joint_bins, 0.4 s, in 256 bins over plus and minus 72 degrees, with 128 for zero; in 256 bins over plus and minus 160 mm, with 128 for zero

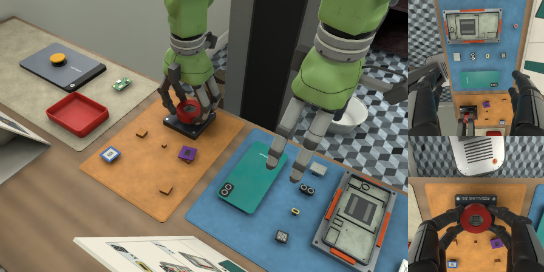R joints -23 -26 34 107 117 152 60, 336 -86 35, 0 0 -100, 17 99 0, 40, tips 19 -28 146, 18 28 146, -18 28 146, -18 -29 146. L joints -8 -33 85 65 108 161 -79, 428 151 144, 0 0 -100, 97 -26 0, 126, tips 18 74 147, 18 -74 147, -18 -74 147, -18 74 147. Torso joints 720. Camera 791 128 497, -63 -25 -74, -38 93 1

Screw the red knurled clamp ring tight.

127 134 118 134 122 134 173 50 128 128 128 128 128 128 128 128 128 128 128 128 128 128 128 128 128 128 128 255 128 128 128 128 128 128 128 128 128 128 128 128 128
